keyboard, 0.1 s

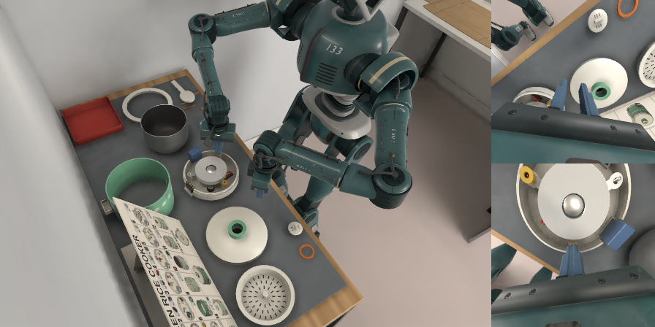R -48 967 793, 0 100 0, -100 0 7, 0. L 91 902 590, 0 100 0, -25 0 -97, 24. Base. Camera 1046, 4 79 61, 100 -5 0

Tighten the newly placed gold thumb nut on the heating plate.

R> f3 e1
